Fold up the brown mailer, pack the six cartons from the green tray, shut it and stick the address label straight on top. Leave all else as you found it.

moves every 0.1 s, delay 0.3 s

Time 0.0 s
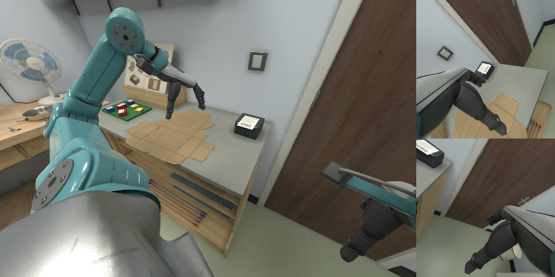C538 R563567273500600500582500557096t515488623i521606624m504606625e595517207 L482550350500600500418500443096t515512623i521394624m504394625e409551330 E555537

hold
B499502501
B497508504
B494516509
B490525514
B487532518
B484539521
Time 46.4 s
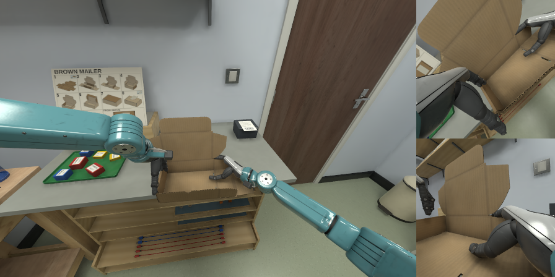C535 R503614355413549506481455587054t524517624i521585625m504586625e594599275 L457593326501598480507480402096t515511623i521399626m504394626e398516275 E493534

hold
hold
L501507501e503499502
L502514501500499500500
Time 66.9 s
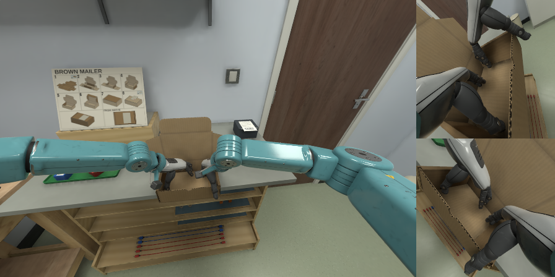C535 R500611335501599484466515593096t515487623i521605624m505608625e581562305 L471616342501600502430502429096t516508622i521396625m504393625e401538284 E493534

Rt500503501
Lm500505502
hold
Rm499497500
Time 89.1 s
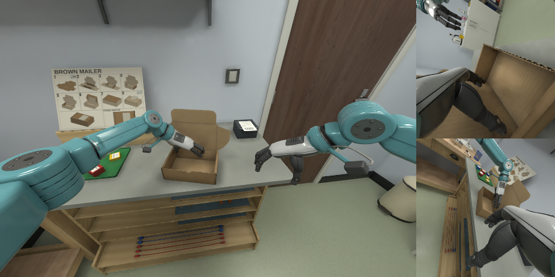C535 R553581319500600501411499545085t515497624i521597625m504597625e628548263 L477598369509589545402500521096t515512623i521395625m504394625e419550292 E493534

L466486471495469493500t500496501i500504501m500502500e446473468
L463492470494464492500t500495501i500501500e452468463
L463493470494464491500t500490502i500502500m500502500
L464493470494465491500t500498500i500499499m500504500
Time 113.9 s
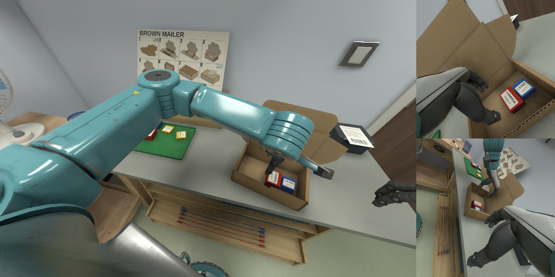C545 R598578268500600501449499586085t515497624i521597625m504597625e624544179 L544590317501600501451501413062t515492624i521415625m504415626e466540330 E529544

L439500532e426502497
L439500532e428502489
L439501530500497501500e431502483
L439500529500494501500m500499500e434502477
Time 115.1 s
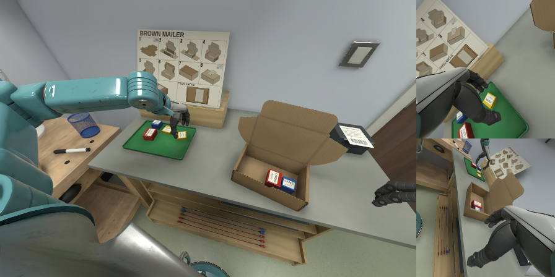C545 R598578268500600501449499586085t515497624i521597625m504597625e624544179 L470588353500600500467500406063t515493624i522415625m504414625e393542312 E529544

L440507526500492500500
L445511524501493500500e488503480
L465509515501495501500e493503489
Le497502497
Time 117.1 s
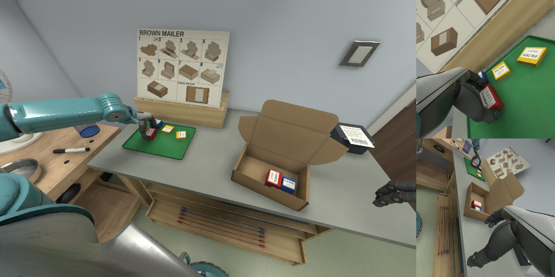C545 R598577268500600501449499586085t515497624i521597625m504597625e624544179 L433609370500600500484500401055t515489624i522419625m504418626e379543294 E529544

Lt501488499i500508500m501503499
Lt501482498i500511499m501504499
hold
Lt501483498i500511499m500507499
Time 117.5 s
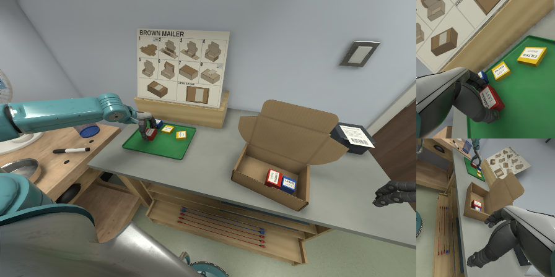C545 R598577268500600501449499586085t515497624i521597625m504597625e624544179 L433609370500600500484500401052t515488624i521421625m504420626e379543294 E529544

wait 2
L501482500
L503465499
L514458494500502500500
L526462488500503500500
L540468483500505500500
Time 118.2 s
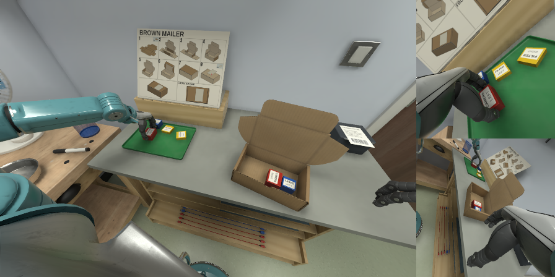C545 R598577268500600501449499586085t515497624i521597625m504597625e624544179 L433604370500600500484500401051t515487624i522421626m504421626e379543293 E529544

L550475479500506500500
L556483477500506500500
L558491475499507500500e523498532
L558497474499507500500e527495534
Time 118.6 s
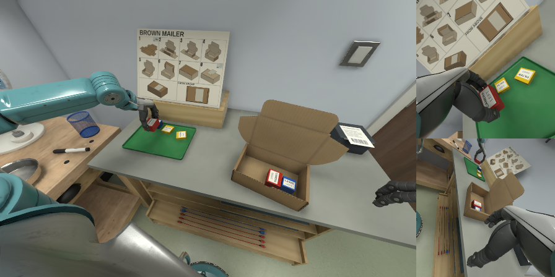C545 R598577268500600501449499586085t515497624i521597625m504597625e624544179 L446590364500600501478501402051t515487624i522422626m504421626e382542298 E529544

L558499474500507500500e532494535
L559499475500507500500
L560500475499507500500
L559500474500507499500
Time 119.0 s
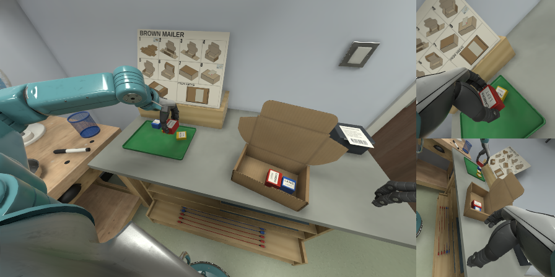C545 R598578268500600501449499586085t515497624i521597625m504597625e624544180 L470587354500600500469500405051t515487624i522422626m504421626e393541312 E529544

L558500474500507499500e553495529
L558500473500507499500
L559499473500506500500
L558501472500505500500
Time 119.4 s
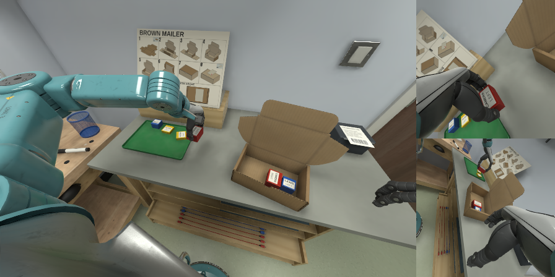C545 R598578268500600501449500586085t515497624i521597625m504597625e624544179 L491586344500600500461500408051t515487624i522422626m504421626e408540323 E529544

L557502471500505500500e564498510
L555505470e564498504
L554507471e565501498
L551509473e560505493
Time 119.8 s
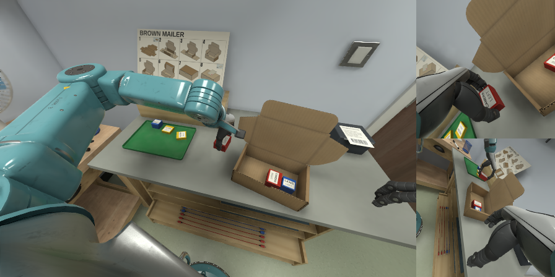C545 R598578268500600501449500586085t515497624i521597625m504597625e624544179 L519587331500600500452500412051t515487624i522422626m504421626e440539333 E529544

L546509477500500499500e552505490
L528505486
L510502495
hold
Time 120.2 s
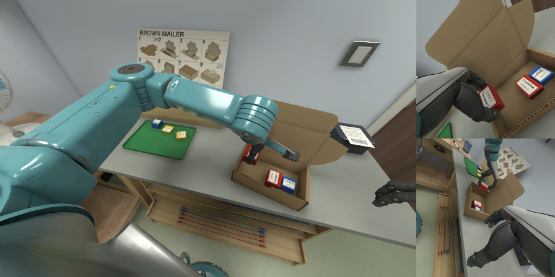C545 R598578268500600501449500586085t515497624i521597625m504597625e624544179 L538589320499600500451500413051t515487624i522422626m504421626e460539331 E529544

hold
hold
L502516500
L503531500
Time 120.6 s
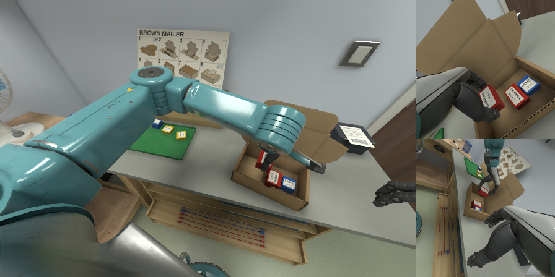C545 R598578268500600501449499586085t515497624i521597625m504597625e624544179 L546591317500600500451500413051t515487624i522422626m504421626e468540329 E529544

L503535500
L502531500t502482497i499511498m500506498
L501526500
L500521500t502487499i499508499m500504499e501508499
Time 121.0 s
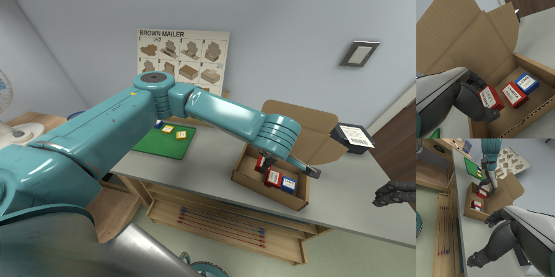C545 R598578268500600501449499586085t515497624i521597625m504597625e624544179 L546599317500600500451500413051t515487624i522422626m504421626e469546329 E529544

L500511500t500496500i500503500m500501500
L500503500t499501500i501500500m500499500
L500500500t499501500i501499500m500498500
Lt499501500i500498500m500498500
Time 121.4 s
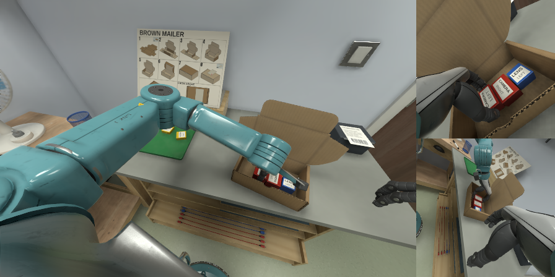C545 R598578268500600501449499586085t515497624i521597625m504597625e624544179 L547609317500600500451500413051t516488624i521421625m504421625e470550328 E529544

Lt500502500i500497500m500498500
Lt500504500i500495500m500495500
Lt500503500i500496500m500496500
Lt500501500
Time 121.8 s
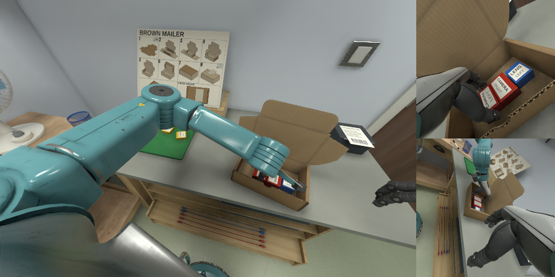C545 R598578268500600501449499586085t515497624i521597625m504597625e624544179 L547609317500600500451500413056t515490625i522419626m504419626e470550329 E529544

Lt500499500
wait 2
L499479501
L495459502
L482454507
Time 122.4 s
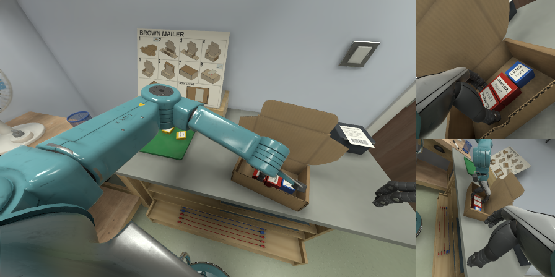C545 R598578268500600501449499586085t515497624i521597625m504597625e624544179 L547609317500600500451500413062t515492625i522415626m504415625e470550329 E529544

L468462514e466477508
L455473521e451482508
L447482526e438489506
L443492529t500499500i500501500m500501500e434496500
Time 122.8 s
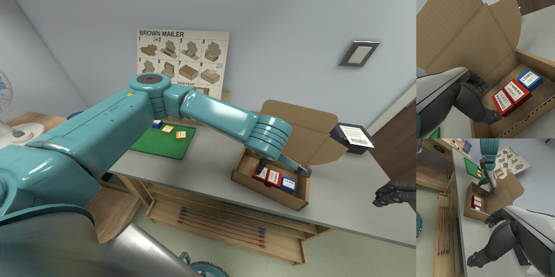C545 R598578268500600501449499586085t515497624i521597625m504597625e624544179 L540593320500600500451501413062t515492625i522415626m504415625e461541331 E529544

L443497532500500501500t499500500i499500500
L444500533501505501500t500495500i499503500m500502500
L444501534503512502500t500498500i500502500
L445500536506519503500t500497500
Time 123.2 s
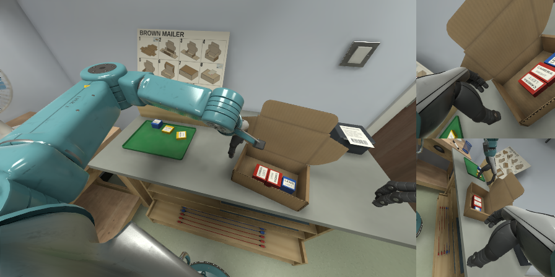C545 R598578268500600501449499586085t515497624i521597625m504597625e624544179 L520588330501600500451501413061t515491625i522415626m504415625e441539333 E529544

L445500536507524503500t500493499i500505499m500504499
L446500536508527504500t500499500i500501500m500501500
L446500536508529504500t500495500i500504500m500503500
L447500535508529503500t500502500i500499500m500500501
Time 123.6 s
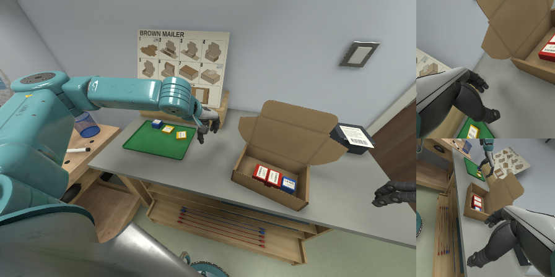C545 R598578268500600501449499586085t515497624i521597625m504597625e624544179 L497588345498600506434504425056t515488625i521417626m504417625e411541325 E529544

L449500535508527503500
L450501534508527503500
L450501533508527504500m500500499
L449502533509527504500
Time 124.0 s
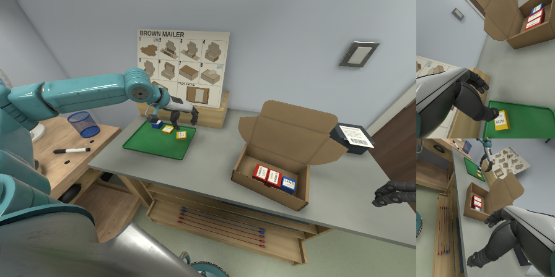C545 R598578268500600501449499586085t515497624i521597625m504597625e624544179 L474588360499598518410507457050t515485624i521420625m504419626e391542310 E529544

L449504534509528504500
L449506534508529504500
L450508534508528504500e519500522
L462507526506521503500e519500519
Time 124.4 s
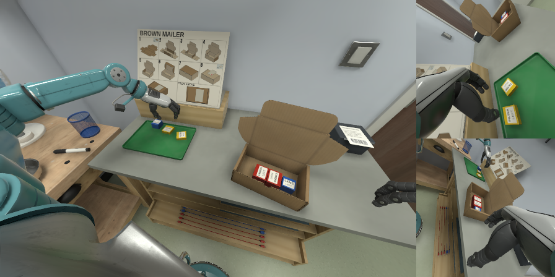C545 R598578268500600501449499586085t515497624i521597625m504597625e624544179 L453589375504596529400505495053t515487624i521419625m504419625e387543305 E529544

L481503513504510502500e511499513
L496502503501503501500
hold
hold
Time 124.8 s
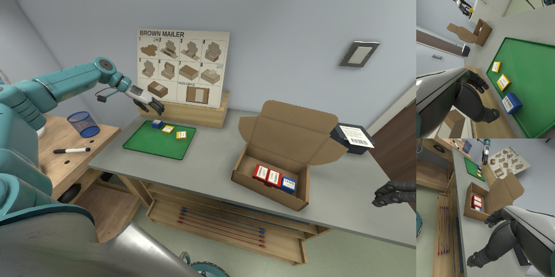C545 R598578268500600501449499586085t515497624i521597625m504597625e624544179 L436591387512593536404501529053t515487624i521419625m504419625e394543312 E529544

hold
hold
L499515500
L499529501500501500500
L499534501
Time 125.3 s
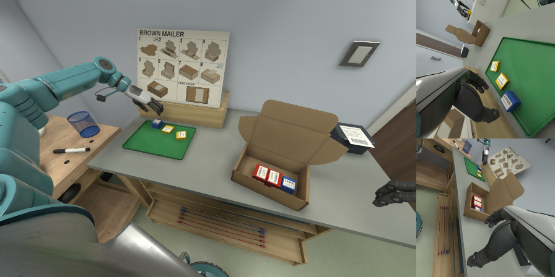C545 R598578268500600501449499586085t515497624i521597625m504597625e624544179 L436591388512593536405500530053t515487624i521419625m504419625e394543313 E529544

L500530500
L499525500
L500521500t500497500i500503500m500502500
L500513500t500495500i500505500m500505500
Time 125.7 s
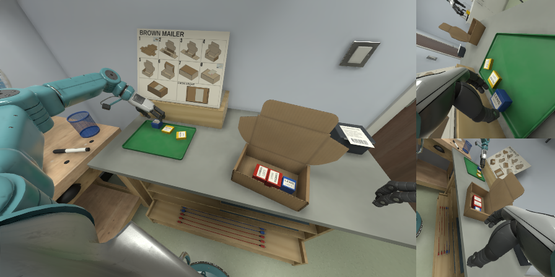C545 R598578268500600501449499586085t515497624i521597625m504597625e624544179 L435604388512593535405501531053t515487624i521419625m504419625e395546314 E529544

Li500505500
Lt500496500i500505500m500504500
Lt500496500i500504500m500504500
Li500504500m500504500
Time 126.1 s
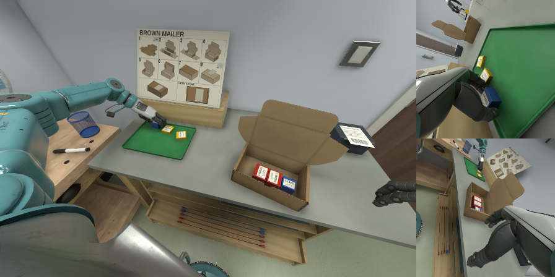C545 R598578268500600501449499586085t515497624i521597625m504597625e624544179 L435610388512593536405501531046t515484624i521422625m504422625e396548314 E529544

Lt500497500i500504500m500504500
Lt500501500i500504500m500504500
Lt500497500i500501500m500499500
Lt501490498i500504499m500501499
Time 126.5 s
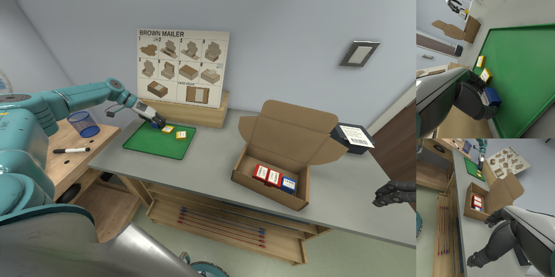C545 R598578268500600501449499586085t515497624i521597625m504597625e624544179 L435609388512593536405500531038t515481624i521428625m504427625e396548314 E529544

Lt501484497i500507498m500502499
Lt501485497i500509498m500505499
Lt501485497i500510498m500506499
hold
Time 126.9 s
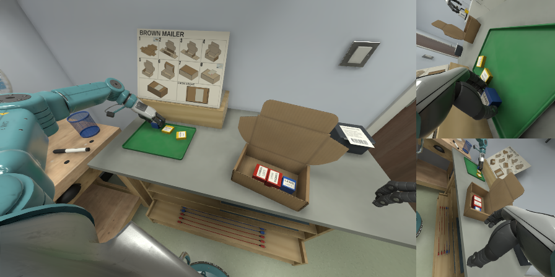C545 R598578268500600501449499586085t515497624i521597625m504597625e624544179 L435609388512593536405500531036t515479624i521428625m504427625e396548314 E529544

Li499510498
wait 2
L500481500
L503464498500499500500
L516460489500493501500
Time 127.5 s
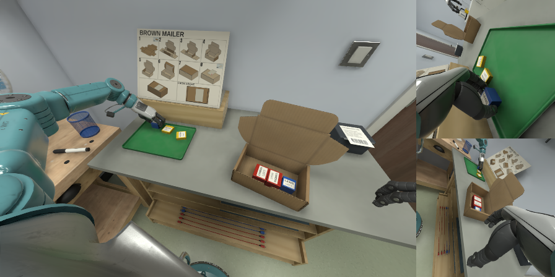C545 R598578268500600501449499586085t515497624i521597625m504597625e624544179 L435609388512593536405500531035t515479624i521429625m504428625e396548314 E529544

L531467479500486501500
L544472470500480500500
L551476465500477499500
L553482464500476499500
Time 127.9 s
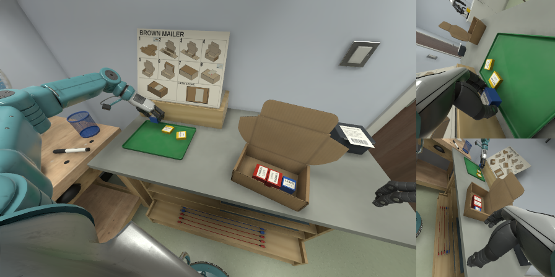C545 R598578268500600501449499586085t515497624i521597625m504597625e624544179 L438598386510593536404500527035t515479624i521429625m504428625e393545311 E529544

L552488465500476499500
L551494466499477499500
L551497466499477499500e517495521
L553499465500476499500
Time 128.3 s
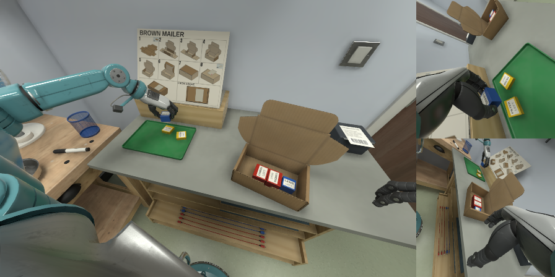C545 R598578268500600501449499586085t515497624i521597625m504597625e624544180 L459588371496592538400499491035t515479624i521429625m504428625e386542304 E529544

L555499464500474499500
L557500463500473499500
L558499463500473499500e580492545
L558500463500473499500
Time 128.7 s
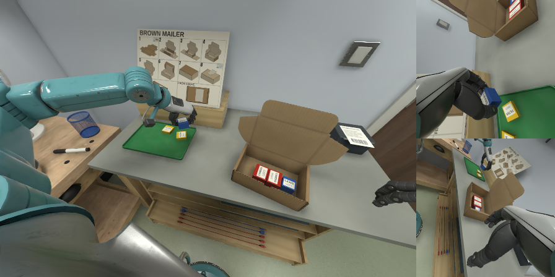C545 R598578268500600501449499586085t515497624i521597625m504597625e624544179 L478587358485593535407499463035t515479624i521429625m504428625e393541312 E529544

L558500463501473499500
L558503464500476500500e601493512
L559506466500482500500e595478497
L557508469500488500500e583473486
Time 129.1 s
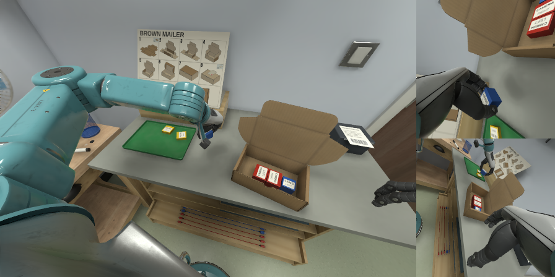C545 R598578268500600501449500586085t515497624i521597625m504597625e624544180 L504587340473593525432500427035t515479624i521429625m504428625e435539332 E529544

L554509472e569485481
L543508479e549497483
L522504489
L506501497
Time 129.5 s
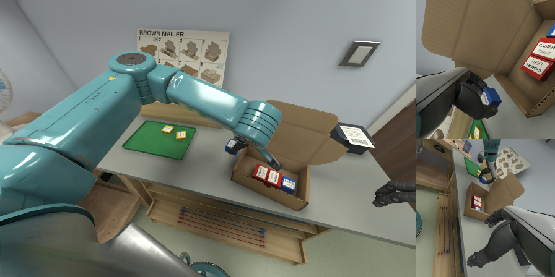C545 R598578268500600501449500586085t515497624i521597625m504597625e624544179 L525589328467593519450500413035t515479624i521429625m504428625e463532330 E529544

hold
hold
L501516500t500485497
L503531500
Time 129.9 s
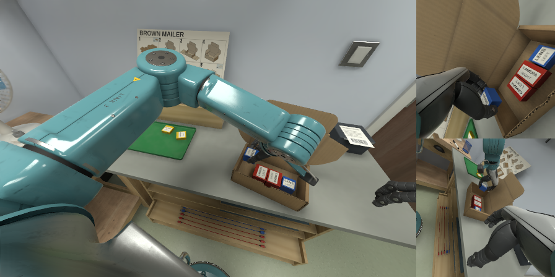C545 R598578268500600501449499586085t515497624i521597625m504597625e624544179 L536591322467593518451500413035t515479624i521429625m504428625e476531325 E529544

L503535500
L503531500
L501526500
L500520500t500489498i500507499m500504499
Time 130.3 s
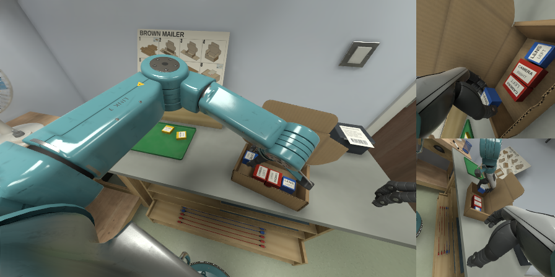C545 R598578268500600501449499586085t515497624i521597625m504597625e624544179 L537597322467593518451500413035t515479624i521429625m504428625e477535326 E529544

L500511500t500496500i500502500m500501500
L500504500t500501500i500499500m500499500
Lt500501500i500499500m500499500
Lt500501500i500498500m500498500
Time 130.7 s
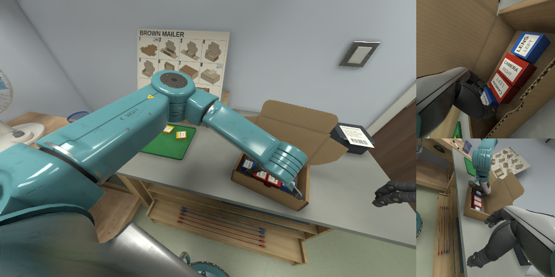C545 R598578268500600501449499586085t515497624i521597625m504597625e624544179 L537609322467593518451500413035t515479624i521429625m504428625e479542325 E529544

Lt500502500i500498500m500497500
Lt500504500i500496500m500496500
Lt500503500
hold
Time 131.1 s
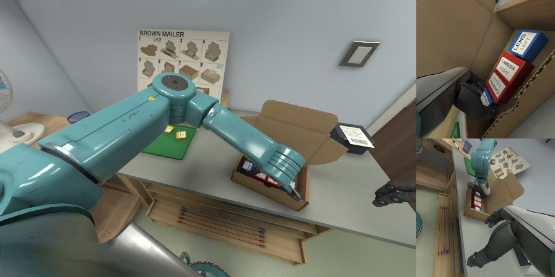C545 R598578268500600501449499586085t515497624i521597625m504597625e624544179 L537610322468593518451500413040t515481624i521426625m504426625e479543325 E529544

Li500499500
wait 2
L499481501e499485500
L496462502
L486456506
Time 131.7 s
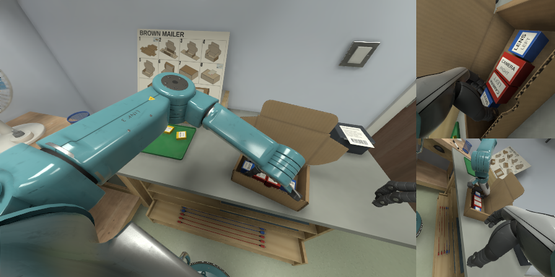C545 R598578268500600501449499586085t515497624i521597625m504597625e624544179 L537610322468593518451500413046t515484624i521423625m504422625e479543325 E529544

L473463511t500501500i500499500m500499500
L460471518
L452480523500499501500t500502500i500498500m500498500e448484511
L448489528500497500500
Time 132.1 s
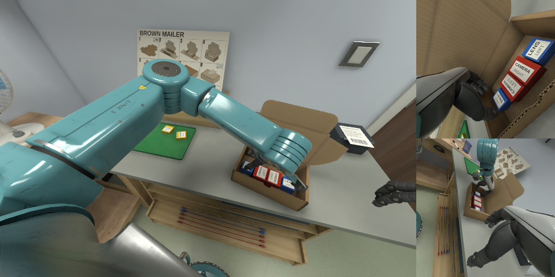C545 R598578268500600501449499586085t515497624i521597625m504597625e624544180 L535598323468593518451500413046t515484624i521423625m504422625e475535327 E529544

L448496531500495498500t500502500i500498500m500498500
L449499535499490495500t500502500i500498500
L450500538498485492500t500502500i500498500m500498500e438505495
L450500540498481489500t500502500i500498500m500498500
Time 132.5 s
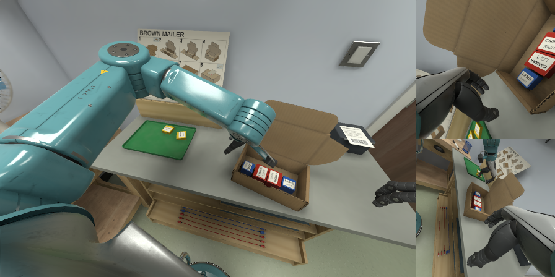C545 R598578268500600501449499586085t515497624i521597625m504597625e624544179 L513588334468593518453501412050t515486624i521421625m504420625e447529332 E529544

L450500540498478487500t500502500i500498500
L450501539498477486500m500498500
L451503539498477487500
L452509537498478488500
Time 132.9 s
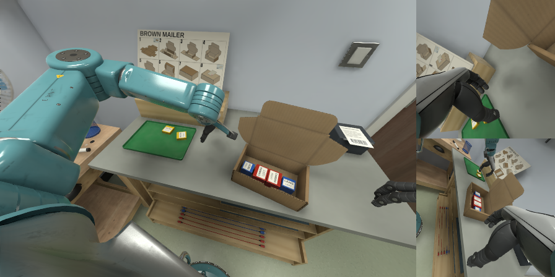C545 R598578268500600501449499586085t515497624i521597625m504597625e624544179 L496589348476597510470503405054t515488624i521419625m504418625e427532330 E529544

L457515533498480489500
L473512521499488493500
L490505508
hold
